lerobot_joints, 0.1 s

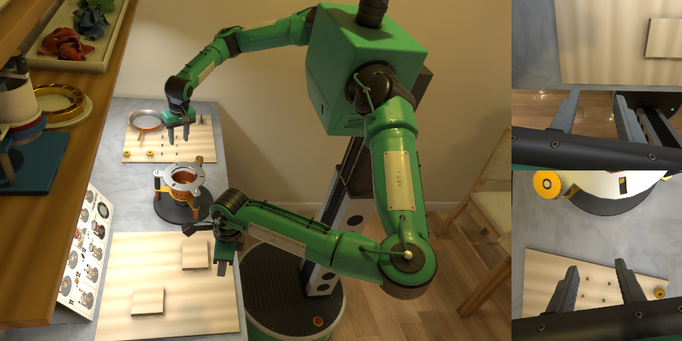R joints 58 35 -78 98 63 -86 -54, 555 -149 179, 0 1 -100, 90 43 0, 44. L joints 29 71 -51 116 66 -80 30, 445 409 201, 0 0 -100, -17 -99 0, 42. Torso joints 901. Base. Camera 562 965 1015, -21 -73 -65, -98 15 14
{"right_j1.pos": 57.6, "right_j2.pos": 35.2, "right_j3.pos": -78.3, "right_j4.pos": 98.1, "right_j5.pos": 63.2, "right_j6.pos": -85.8, "right_j7.pos": -54.2, "right_grip.pos": 40, "left_j1.pos": 29.3, "left_j2.pos": 71.5, "left_j3.pos": -50.5, "left_j4.pos": 115.5, "left_j5.pos": 66.3, "left_j6.pos": -79.9, "left_j7.pos": 30.1, "left_grip.pos": 38, "t1.pos": 901.4, "forward.pos": 0.0, "left.pos": 0.0, "turn_left.pos": 0.0}

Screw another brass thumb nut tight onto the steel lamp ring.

{"right_j1.pos": 58.6, "right_j2.pos": 35.9, "right_j3.pos": -79.1, "right_j4.pos": 96.0, "right_j5.pos": 64.4, "right_j6.pos": -84.5, "right_j7.pos": -64.9, "right_grip.pos": 40, "left_j1.pos": 29.3, "left_j2.pos": 71.5, "left_j3.pos": -50.5, "left_j4.pos": 115.5, "left_j5.pos": 66.3, "left_j6.pos": -79.9, "left_j7.pos": 30.1, "left_grip.pos": 38, "t1.pos": 901.4, "forward.pos": 0.0, "left.pos": 0.0, "turn_left.pos": 0.0}
